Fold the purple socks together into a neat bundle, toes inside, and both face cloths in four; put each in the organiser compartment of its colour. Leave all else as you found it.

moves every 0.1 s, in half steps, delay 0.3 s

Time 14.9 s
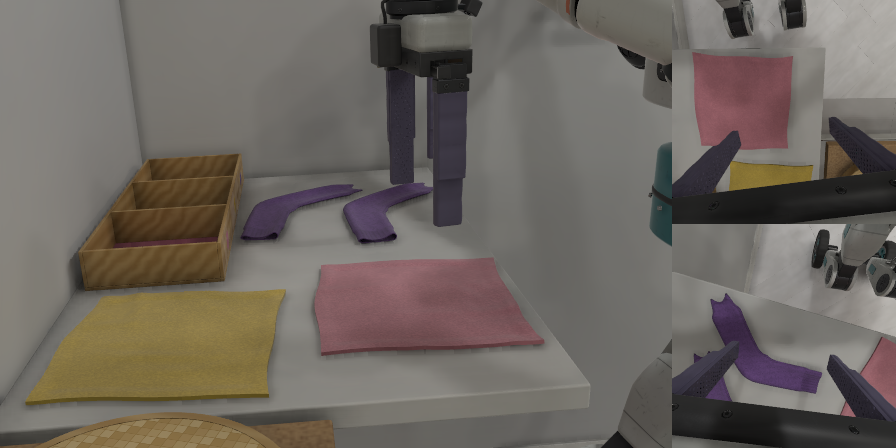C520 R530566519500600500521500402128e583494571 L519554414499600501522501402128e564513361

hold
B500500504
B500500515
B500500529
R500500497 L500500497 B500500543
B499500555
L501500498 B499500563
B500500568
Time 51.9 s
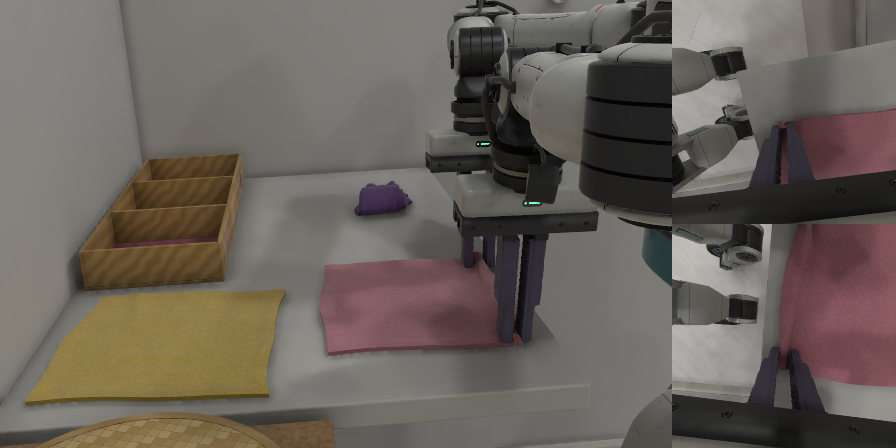C520 R543592464500600492400499496016e557526543 L542593416500600509400500495008e541520335

R500506500501500498495
R500504500500500500495 L501506498501500498490
hold
L501506498
R502506501500500497500 L501506498498500499500
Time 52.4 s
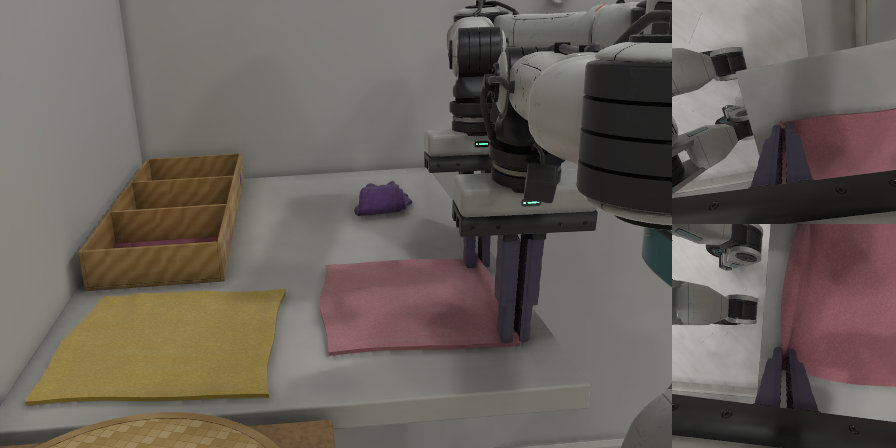C520 R542592464500600492400499496007e556527543 L542593416500600509400500495006e541520335

hold
hold
R491482498 L492482497
R478458499 L482458497
R465440496e489468492 L467438498e501488498
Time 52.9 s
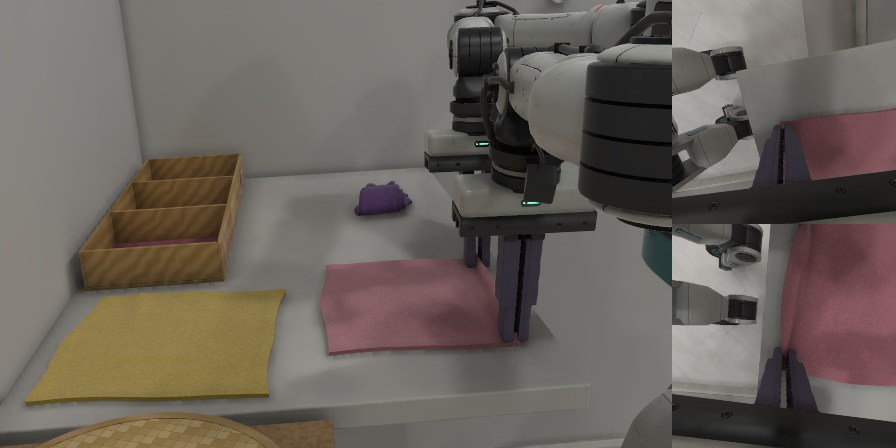C520 R542592464499600491400499496007e557527543 L541593416500600509400500495004e541520335

R455432496 L455430496e504462501
R441434498 L441434496e505452504
R434440501 L431440499
R443452500 L441454498
R458468499 L458468499
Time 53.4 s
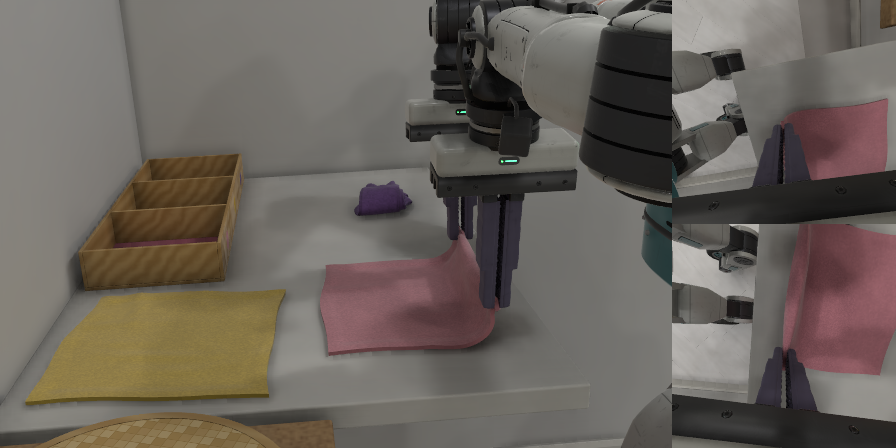C520 R535580463500600491400500496006e554521541 L535581416501600509400501495004e542515335

R477482498 L477482500
hold
hold
hold
hold
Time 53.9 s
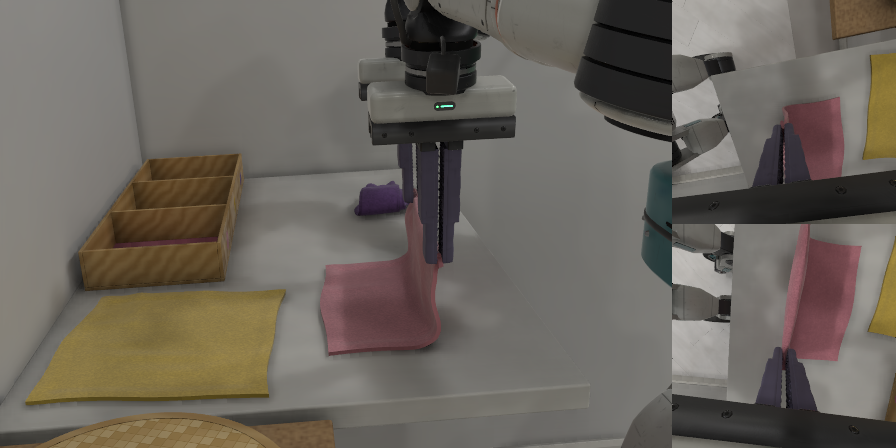C520 R522569463501600491400500496006e550517537 L522569415501600509400501495004e542510337

hold
R475516504 L474516501
R449532504 L450532503
R432544504 L434548505
R428548503 L429556505
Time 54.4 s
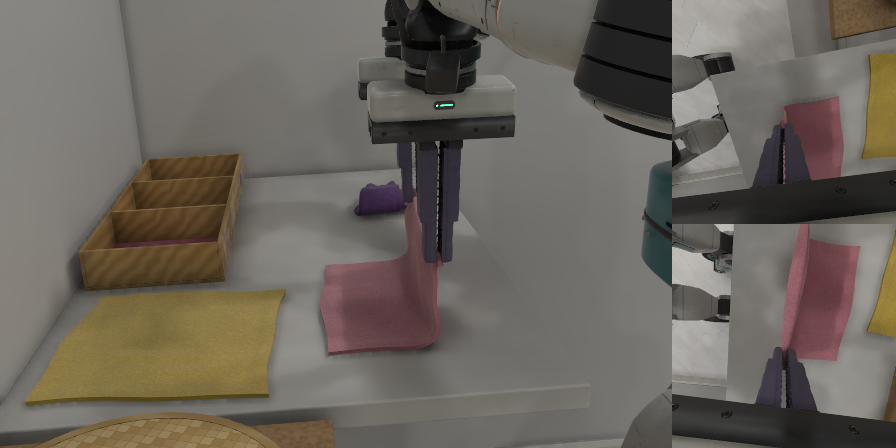C520 R521569463500600491400500496006e550517537 L521569415500600509400501495004e542510337

R438552503 L442556504e490526523
R452552501500500503526 L456554502500502503528e495522514
R466550499 L468548499
R476544499 L474542498
R486526499 L486526499
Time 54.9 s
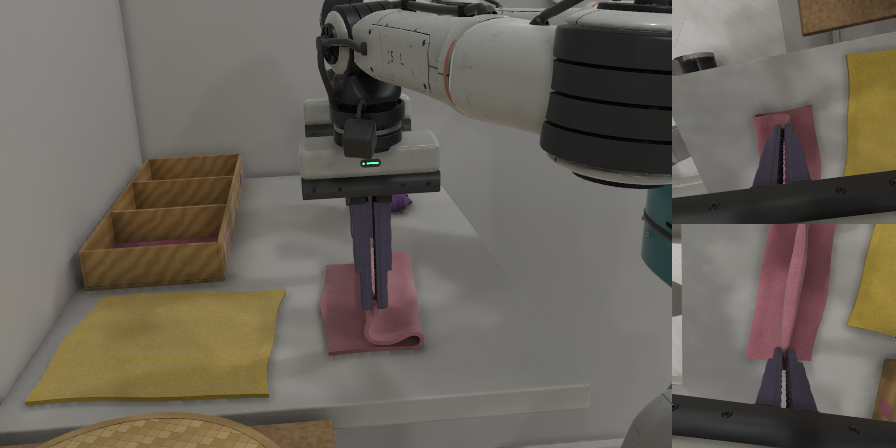C520 R504582464501600492400501496006e545522532 L504583417501600509400502496004e539517343

hold
hold
hold
hold
hold
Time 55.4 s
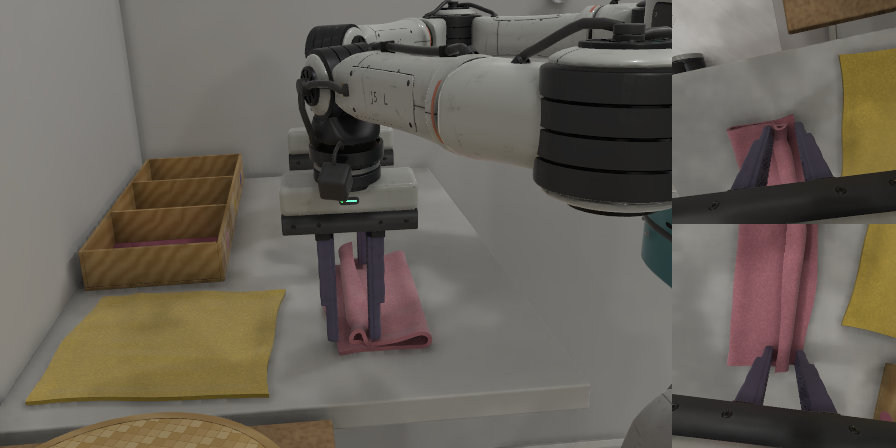C520 R499590464500600492400500496032e543526530 L500591416501600509400501496032e538522345

R502474501e499482502 L498476499
R503450502498506499504 L496452495
R506460502500534497500 L502442477
R508482503500566493503 L512444457497500500500
R509492502499582492500 L519444432496500499500
R509494502499586492500 L526446412496500499500
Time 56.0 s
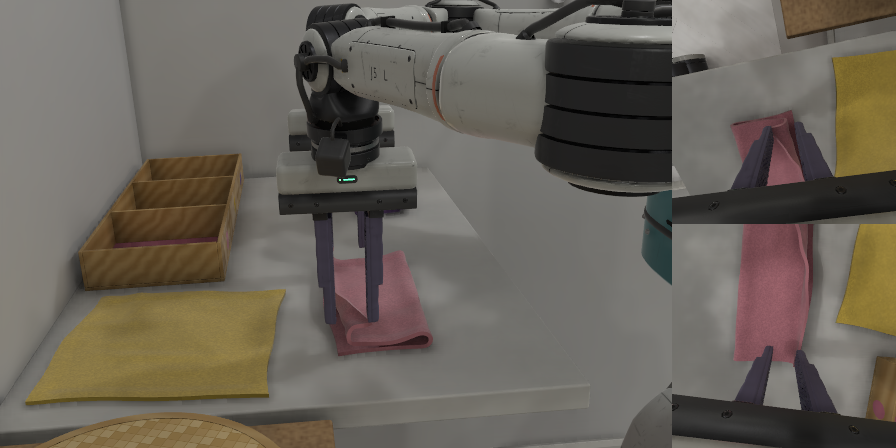C520 R500583464500600491400500502032e544523531 L500584415500600509400501496032e538519344

R509496502497588490500 L530452403496500499500e539474422
R509498502497590490504e508492509 L533460400494500498500e543474425
R512498501497590490500 L535472396
R513498502500588490505 L537486393494500498500
R512500501500576490500 L536500395494500498500
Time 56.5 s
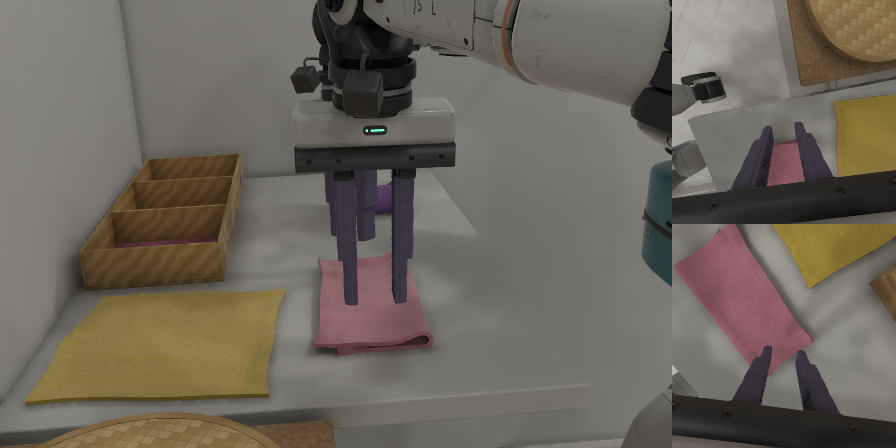C520 R502581465500599490432508573035e545522532 L506569393500600506400500496032e546512328

R509500502499558492500 L533508402494500498500
R504500501498532496500 L527512420
R502500501500510500500 L519510444e538502466
R500500500 L510506473e518498486
R500500500500500500500 L503502492
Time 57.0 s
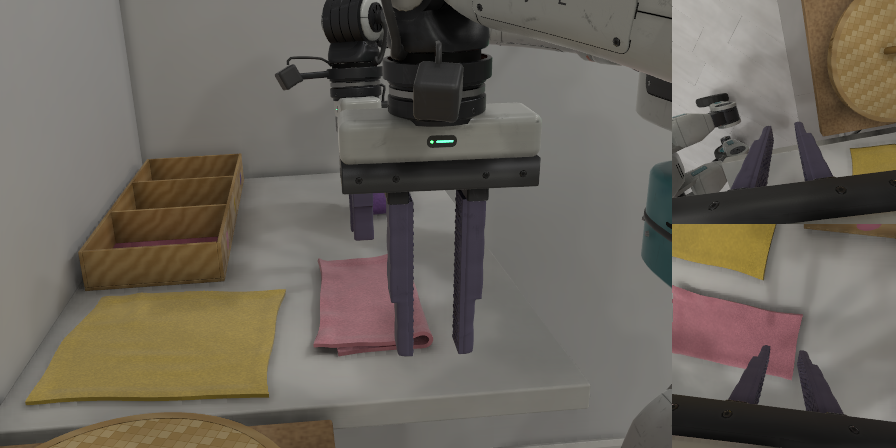C520 R505581465501599488495512599040e547521535 L515568365500600501400500496032e561512307

L500502500498500499500
hold
R500506500 L500500500
R496530499
R493554500
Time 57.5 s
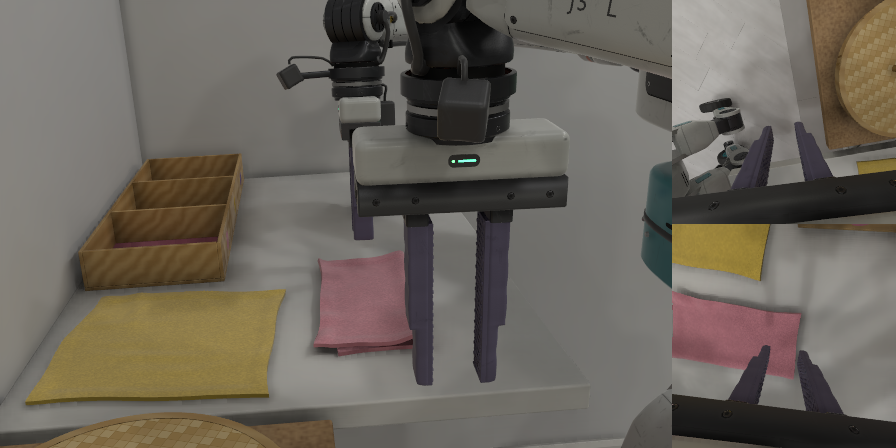C520 R505581465500599488497512599040e548521535 L517569360501600501400501496032e566513302

R494556501
R498544499500500500486
R500526497
R498508496500500500473
R498506496
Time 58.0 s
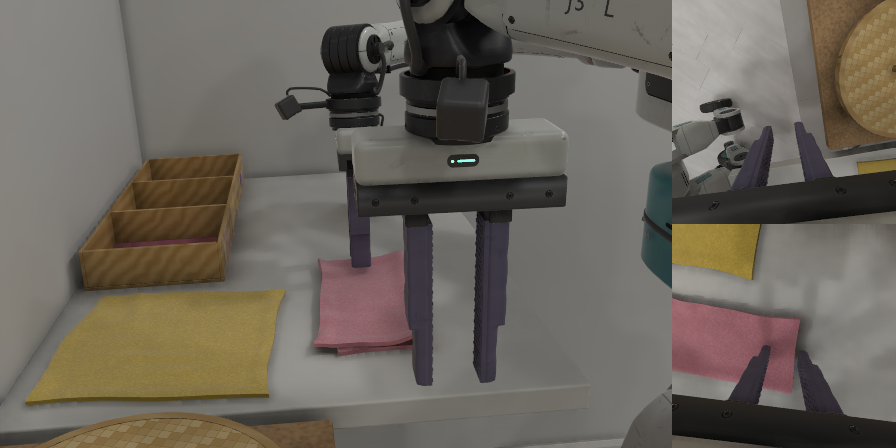C520 R504591465501599488497512599040e547525535 L517569360501600500400501496032e566513302

R498506493500500500460
hold
R500508500
R501510498
R501508496
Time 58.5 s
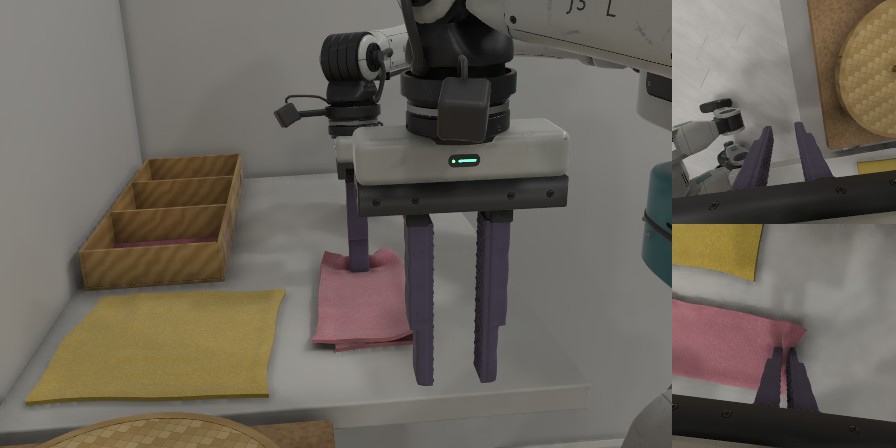C520 R503592464500599488497512599007e546526534 L517569360501600501400501496032e566513302

hold
hold
hold
R502486491503500500500e492486491
R500460480506500499500e483472480 Le499498502
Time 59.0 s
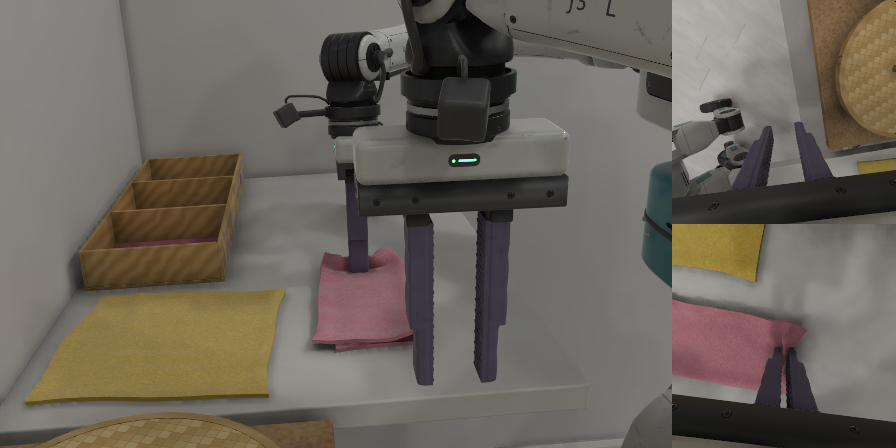C520 R503592463500599488497512599007e546526533 L517569360501600500400501496032e566513302

R500440467507500500500
R501430456510500500500
R503432440510500500500
R504442431510500500500
R504454441510500500500
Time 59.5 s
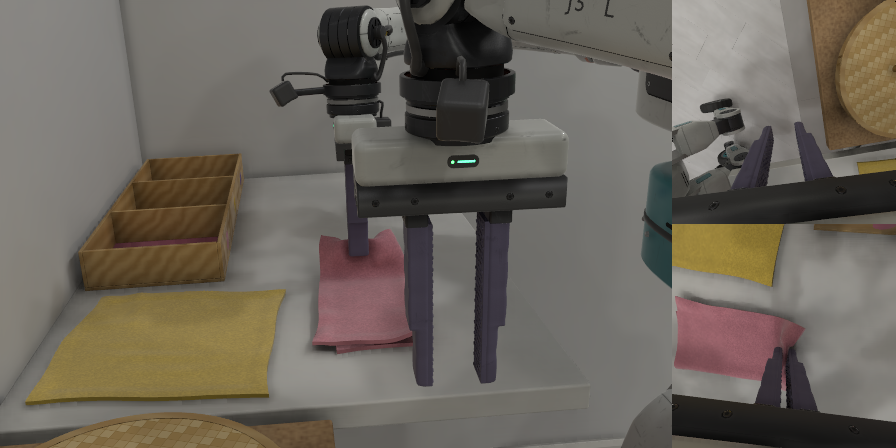C520 R503583458500600492497508600007e543521529 L517569360501600500400501496032e566513302

R502466457
R501482476502500501500
hold
hold
hold
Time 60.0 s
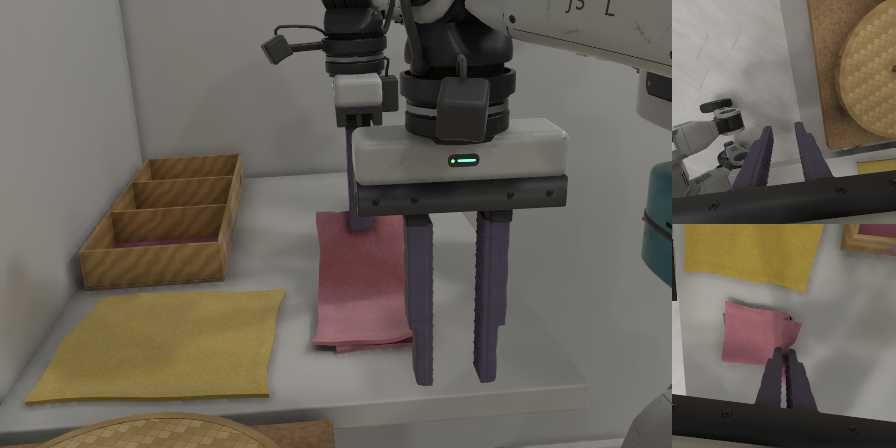C520 R504569443500600500497500600007e534512512 L517569360501600500400501496032e566513302

hold
R501510476
R503522450
R502536434503500500500
R501546431
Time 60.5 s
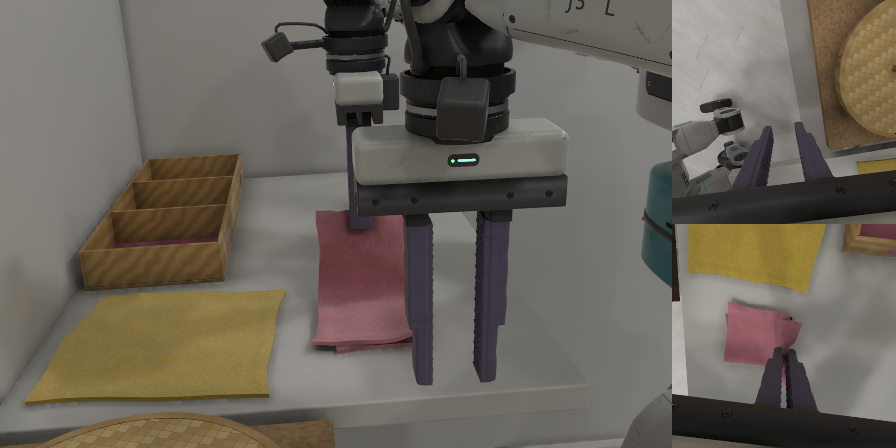C520 R504569442500600500497500600007e534512511 L517569360501600500400501496032e566513302

R502552444
R502552457499500502529
R500546467
R498542476
R497524488
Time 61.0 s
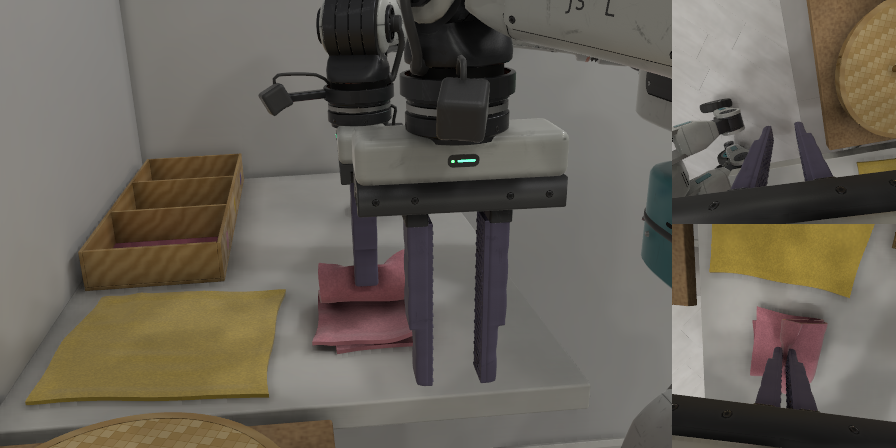C520 R505580426501600501497499600007e529516497 L517569360501600500400501496032e566513302

hold
R500500500
hold
hold
hold
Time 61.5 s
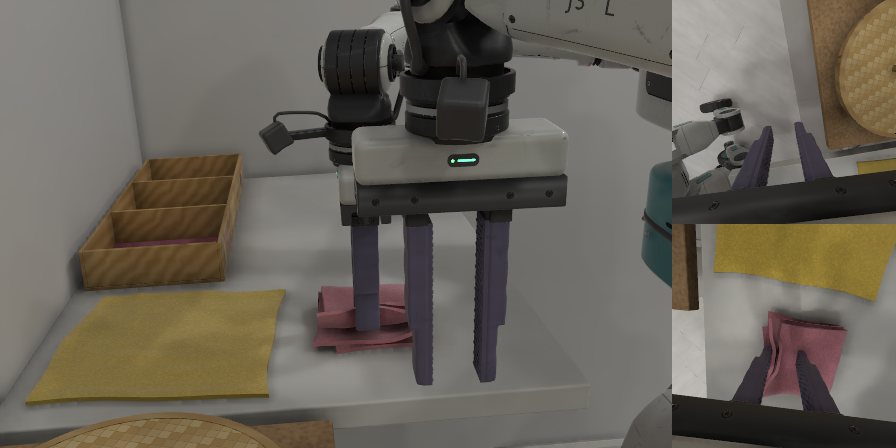C520 R505588421500600501497499600036e528521492 L517569360501600500400501496032e566513302

R500472500
R501448508498500499507
R503452540490500500500
R503472572483500500510
R504486578481500498500
R504496565484500498500
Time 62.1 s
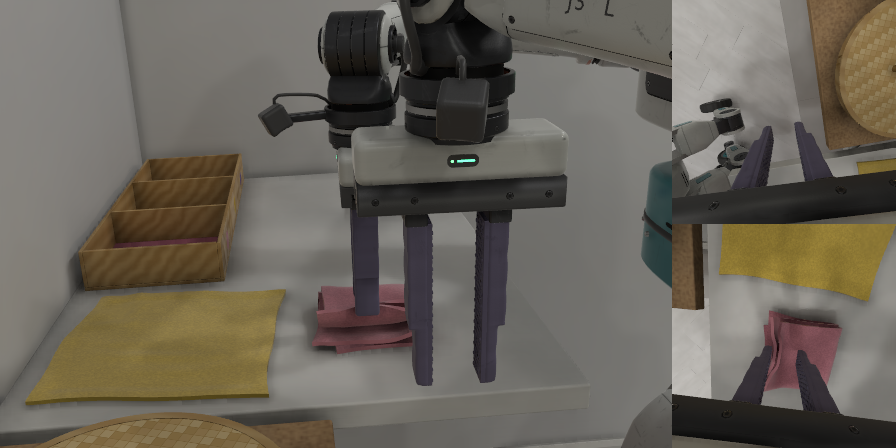C520 R505582422500600500497500600036e528518493 L517569360501600501400501496032e566513302

R502500537
hold
hold
hold
hold
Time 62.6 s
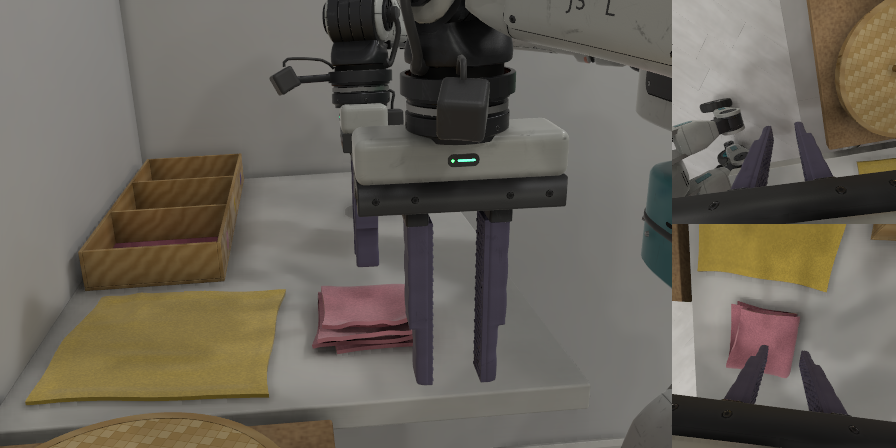C520 R506578438500599486497514599046e535520517 L517569360501600501400501496032e566513302

R498530496
R497560490e496520495
R498562493500498500500
R498546499500498500485
R501524498
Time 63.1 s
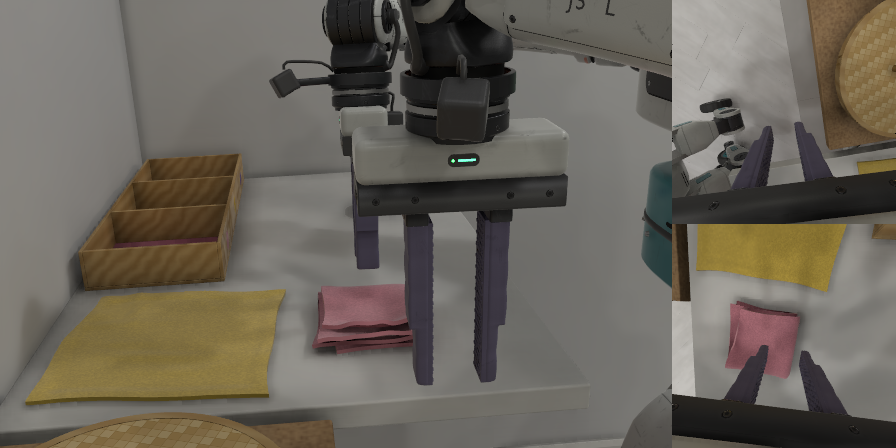C520 R506581438500599487497513599046e535521516 L517569360501600500400501496032e566513302

R501508496499500502470
R501502496
R501502498501500498490
R501504498501500498492
R502504497500500500492
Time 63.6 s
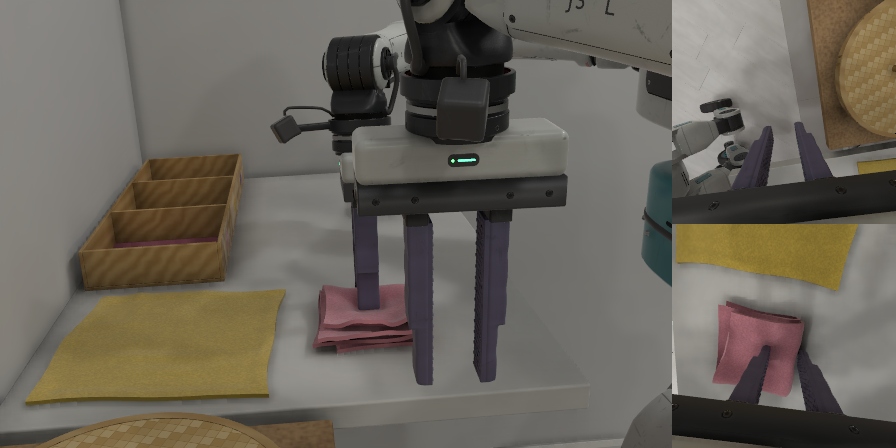C520 R505591436500599486496514599029e534525515 L517569360501600500400501496032e566512302

R501504496500500500492
R501504496
R501504498503500500493
R502504501502500501494
R502506501500500500495
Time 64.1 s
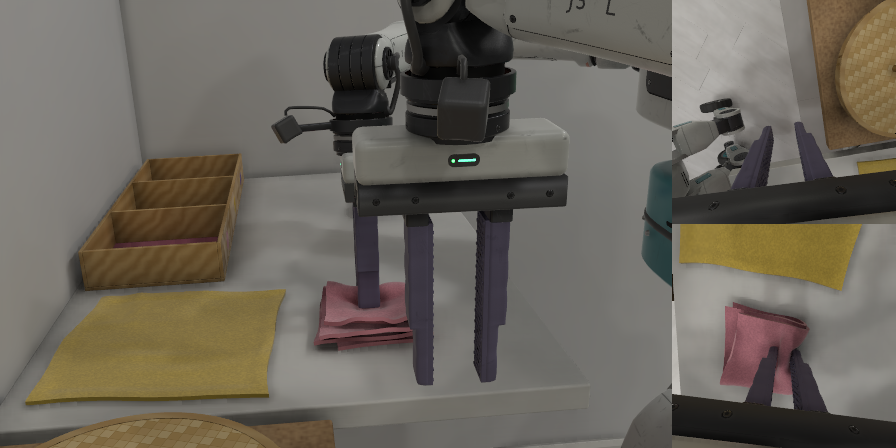C520 R505591435501599486496514599013e534525515 L517569360501600500400501496032e566513302

R502506501501500498495
R502506501501500498495
hold
hold
hold
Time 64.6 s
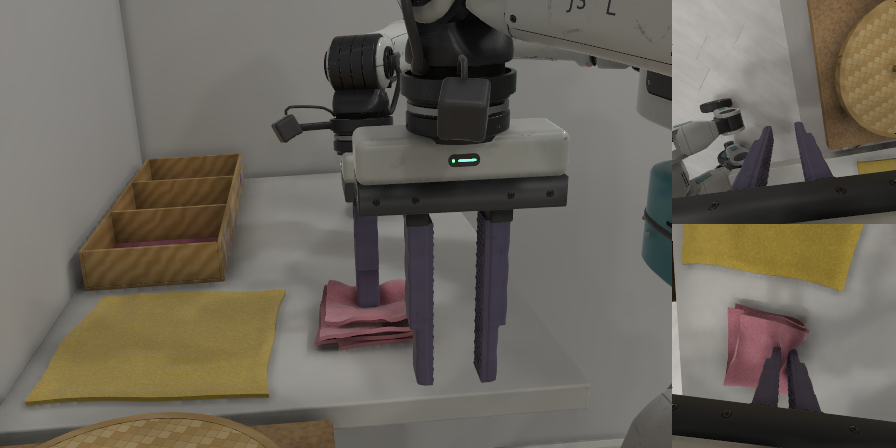C520 R505591435500599486496514599011e534525514 L517569360501600500400501496032e566512302

R500474503506494499500
R501438506510490500500
R496406509513486502500
R490392517516482502500
R488404519514482501500
R491428518510488500500
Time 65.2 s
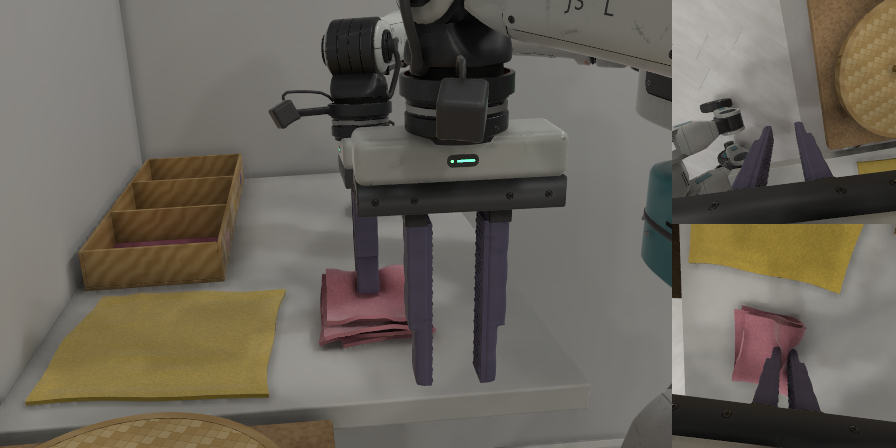C520 R505584435501599490492510599010e533521512 L517569360501600500400501496032e566513302

R496460512507494500500
hold
hold
R498502499500498500500
R500500500
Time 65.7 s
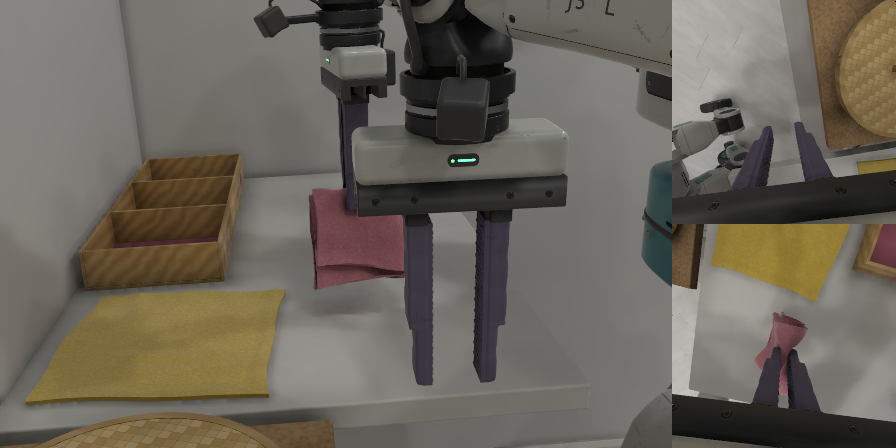C520 R503562440500600500481500598010e533509508 L517569360501600500400501496032e566512302

hold
hold
R496500505502494501500
R481502526502474504500
R463502550501452508500
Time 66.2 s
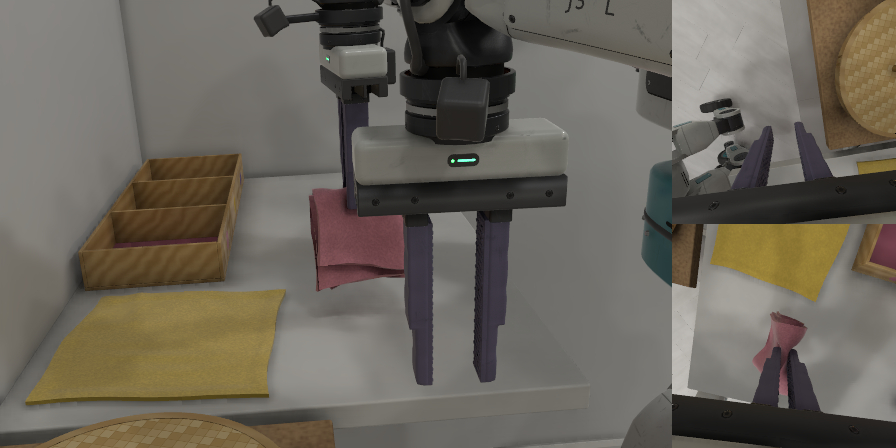C520 R503562440500600500480500598010e533509508 L517569360501600500400501496032e566512302

R445502571502434511500
R433502583505420514500
R431502589508414513500
R432502591511412516500
R432504591512412517500
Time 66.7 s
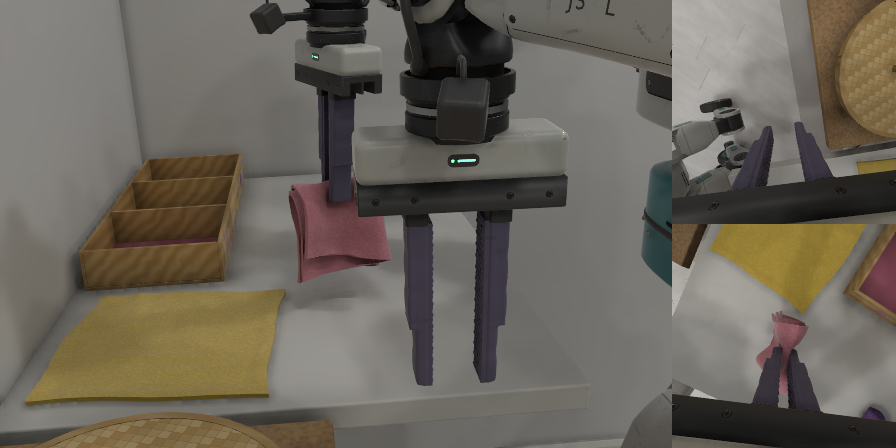C520 R496562450495600500450497586010e535511514 L517569360501600501400501496032e566512302

R434506585514414515500e524504538
R432508571516424515500
R429508555516438515500
R423512530509464514500
R416516509503488512500
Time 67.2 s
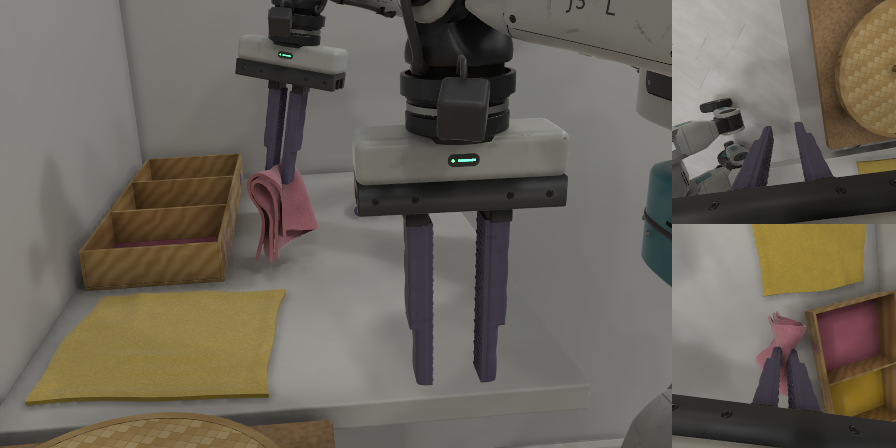C520 R477564475481598499404482522010e542514527 L517569360501600501400501496032e566512302

R418520496500496513500
R423524490500498513500
R428530489500500513500
R434534488500500513500
R440540490500500513500
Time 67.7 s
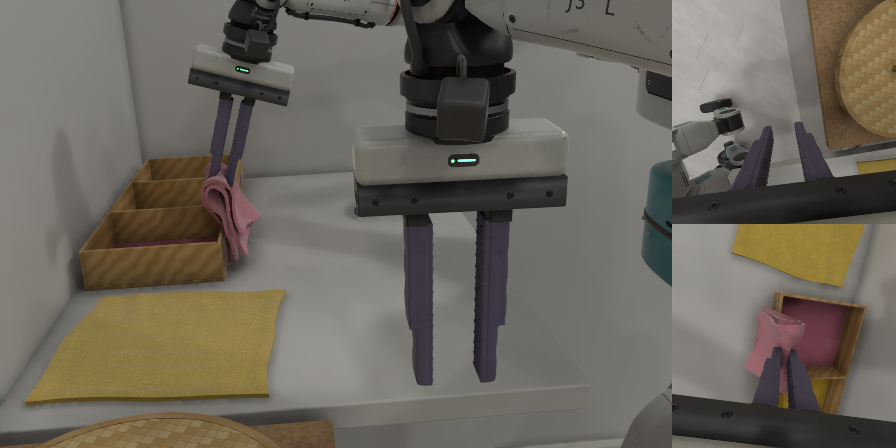C520 R455568482470595499405470492010e538516522 L517569360501600500400501496032e566512302

R443540492500500513500
R449542492500500513500
R453542490498500513530
R456538492499500512500
R462532494500500510500
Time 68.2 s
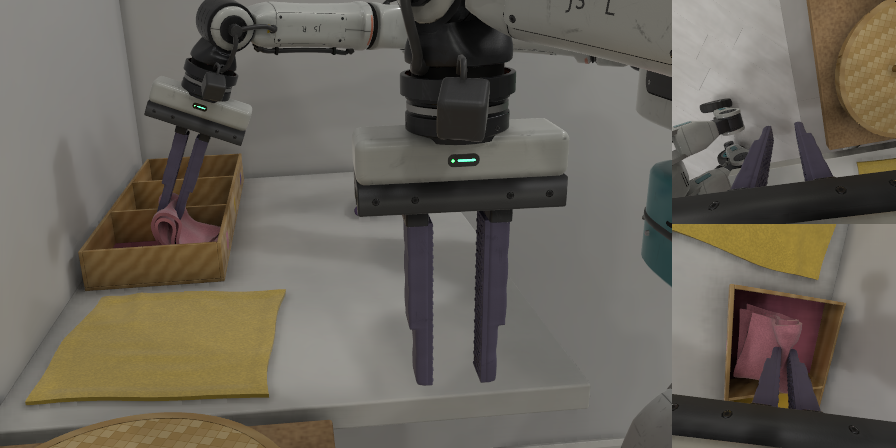C520 R439576481462593500408462492010e532521510 L517569360501600500400501496032e566512302

R476518495501500508500
hold
R500506500499500502500
hold
hold
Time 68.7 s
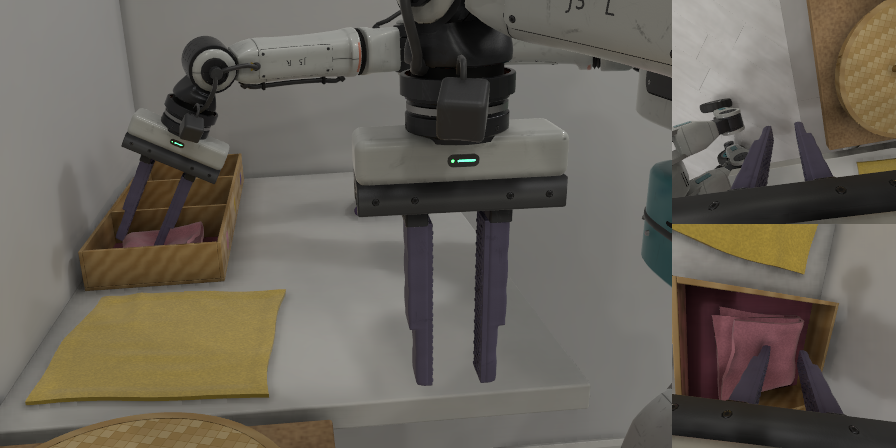C520 R427586479453588500412453492040e530526503 L517569360501600500400501496032e566512302

hold
R507482500 L487498510
R514458501 L473494522500500500504
R520444503500500497500 L459492534502500501500
R528436499499500494503 L450492543504500501500
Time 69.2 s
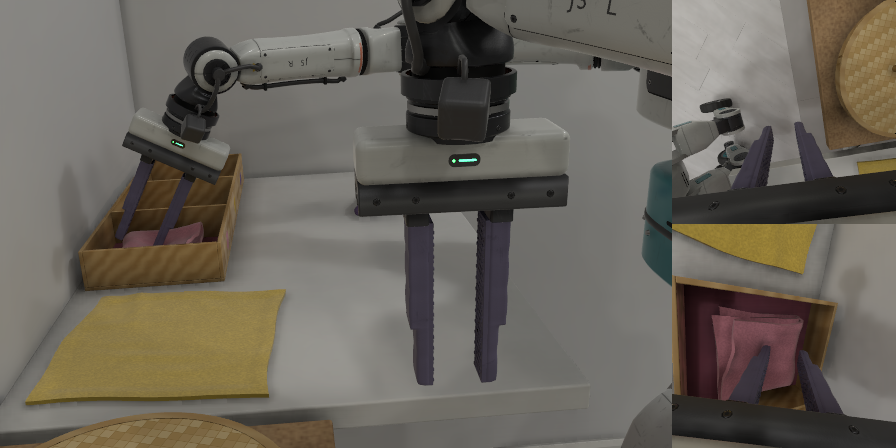C520 R427586479453588499412453492040e530527504 L517569360501600500400501496032e566512302

R550428497497502488503 L443496550
R570426493496502482503 L440500553502502501500
R581438468497500478495 L439508554503502502500
R584458441495500476500 L439514552504500501500
R585482423495502476500 L440522550504500501503
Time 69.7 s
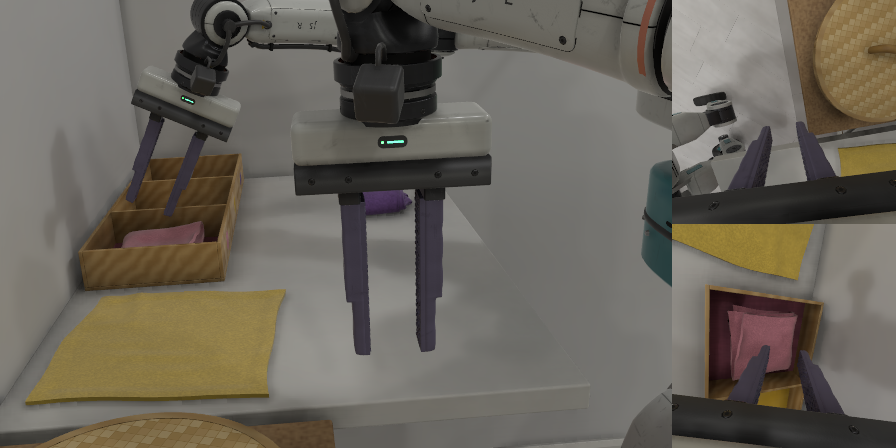C520 R435570479457590499410457493043e532519510 L506567370501600503400502496036e556511312

R583506422497502478504 L443528550503500502500
R577534423496500475500 L444534548505500504500
R573560425496500472500 L445536546e473514560
R567574433495502474500 L448540543503500502496e478512559
R562576447495502476500 L454538538503500502497
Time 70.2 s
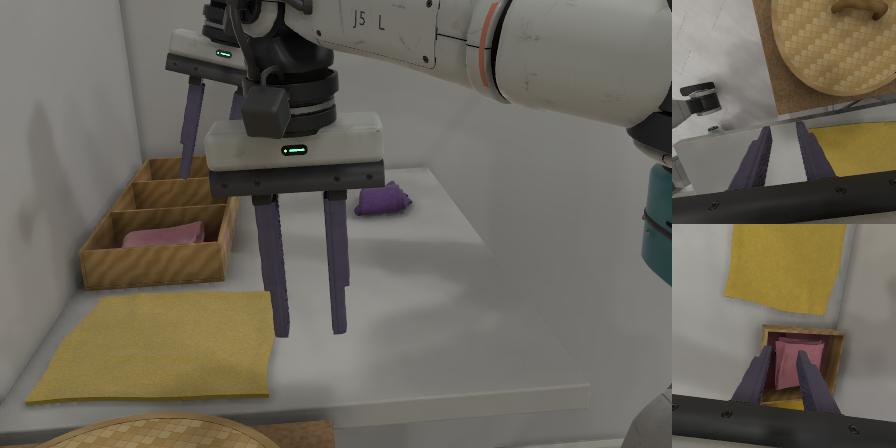C520 R457561464475597496403474496037e533513511 L489572384502600506400502497036e544514330

R548562459496500479500 L467530528
R530544470498500486500 L478520519
R515524484 L488510509
R504508495498500499500 L496504502
R500500500 L498500499502500501500
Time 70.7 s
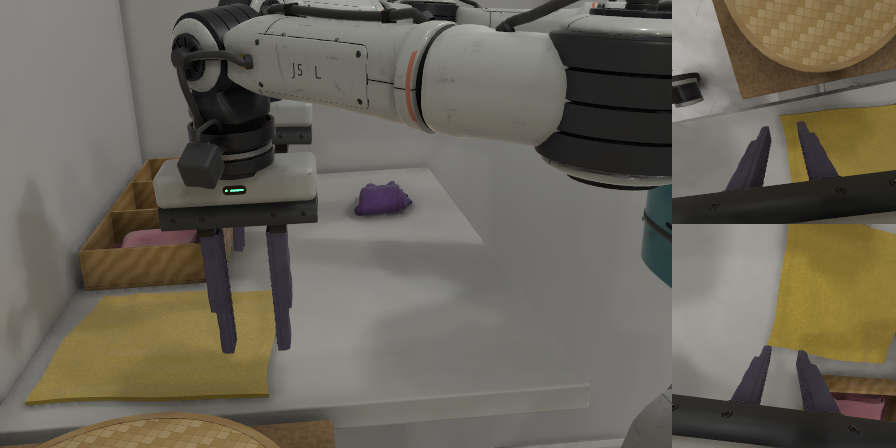C520 R475579448497600492400497497037e530521505 L477581395502600508400502497039e538518345

hold
hold
hold
R500526500500504500500 L498528503500502500500
R498552499500506500500e499514502 L494552505500506500500
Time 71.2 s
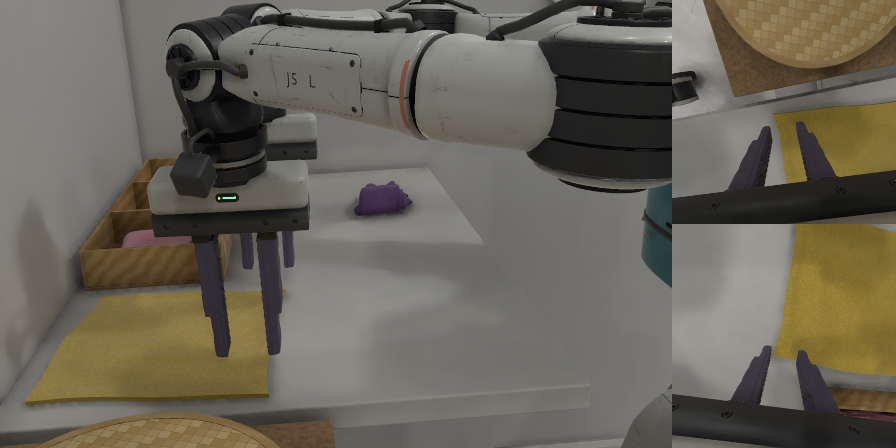C520 R476582446500600492400499497037e530523504 L475583396501600509400501497036e538519347

R497556500e502520501 L494554505
R500540500500502500487e500518500 L498540503500502500488
R500522500 L498522503
R496508499500500500490 L497508500500500500490
R494508501498498499490 L496510499500500500490
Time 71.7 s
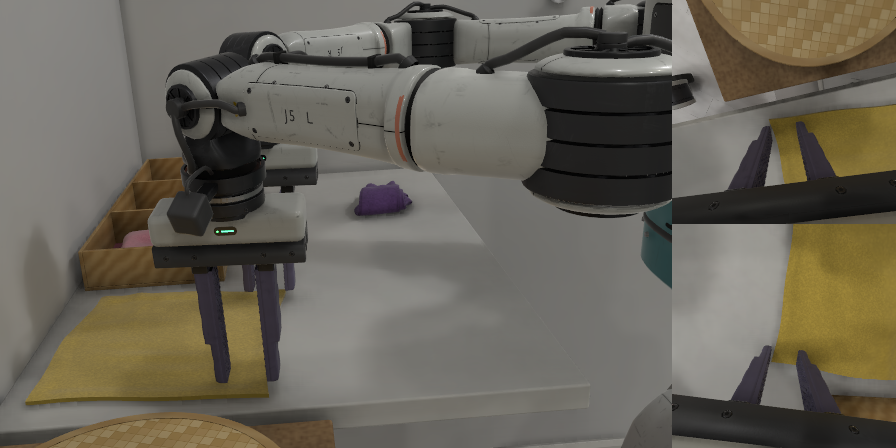C520 R476591446500600492400500500037e530526504 L474591397501600509400501500036e538524349

R494508501500500497490 L496508499500500500490
R494508501501500498490 L496508499498500499490
R494508501500500500490 L496508499498500499493
R493508502500500500490 L494508498500500500493
R496508502501500498493 L495508496
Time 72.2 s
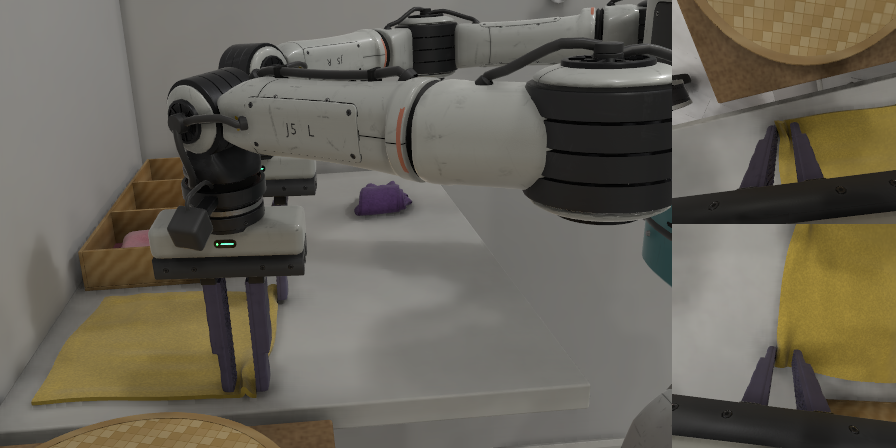C520 R475593445499600491400500500024e530527503 L473593398500600509400500500014e537525349

R498508503501500498493
R499508502501500498493
R499508502501500498492
R499508502500500500492
R500508500500500500495
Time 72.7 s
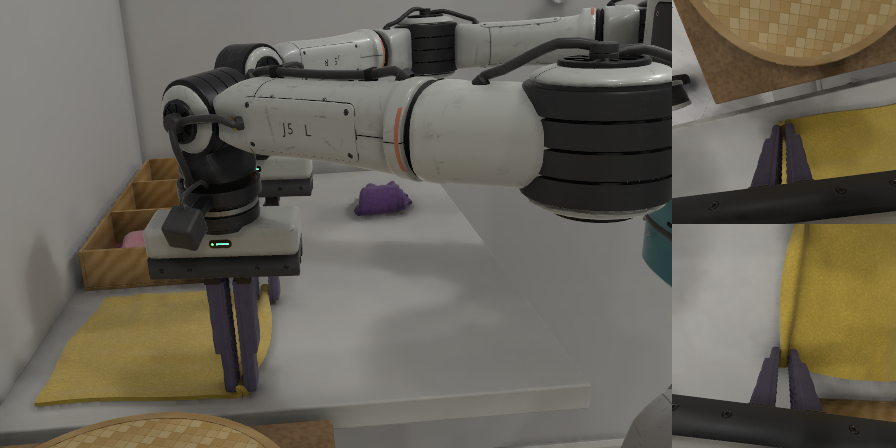C520 R474593445499600491400499500014e530527502 L473593398500600509400500500006e537525351

hold
R499508502500498497495
R499506502500498497495
R502508501501500498500
hold
